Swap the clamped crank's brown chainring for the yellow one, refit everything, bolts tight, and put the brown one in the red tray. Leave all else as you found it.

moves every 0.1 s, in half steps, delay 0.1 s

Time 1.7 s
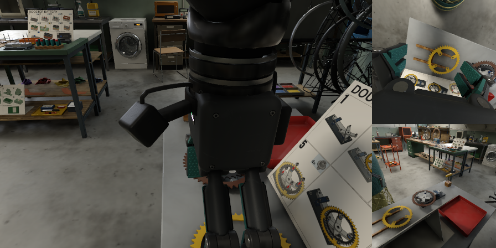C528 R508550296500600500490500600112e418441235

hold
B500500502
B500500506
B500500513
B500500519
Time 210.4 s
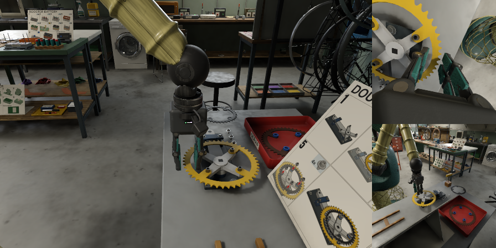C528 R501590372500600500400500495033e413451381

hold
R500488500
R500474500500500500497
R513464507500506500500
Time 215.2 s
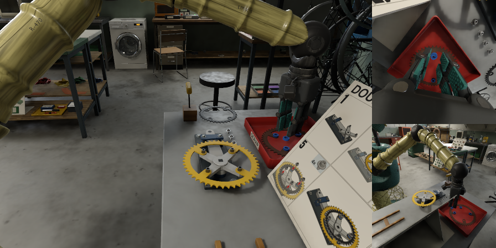C528 R567581396501600501445500584027e452486404

R390500426e422450499
R534500519500500500500e525516500
R580498556
hold
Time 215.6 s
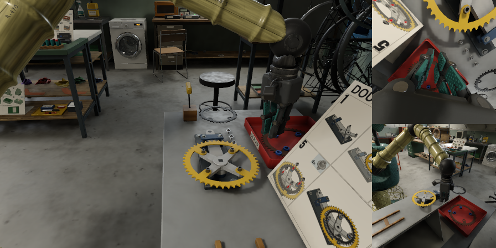C528 R565581395501600501445500584013e450484404

hold
hold
R507504510500500497517
R528532514
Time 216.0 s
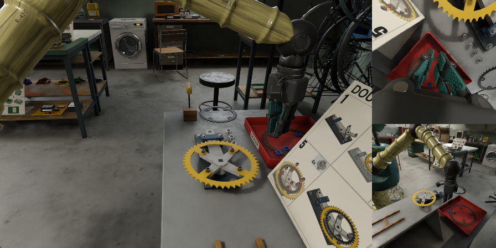C528 R565581396502600501445500584013e451485404

R526552505499500501500
R509556503e524532510
R501548504e516526510
R500538503e510516507
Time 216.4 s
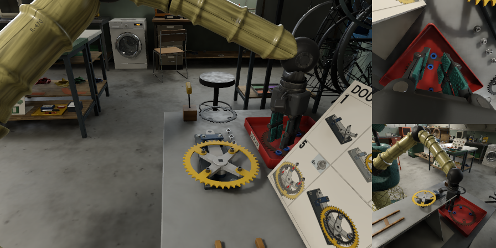C528 R569592397501600500445501584030e456491406

R499520499e503506503
hold
R497496500
hold
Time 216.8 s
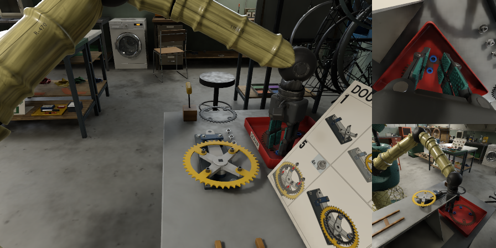C528 R568595397501600500445501584030e457492406

hold
hold
R499506501500500500503
R501514501
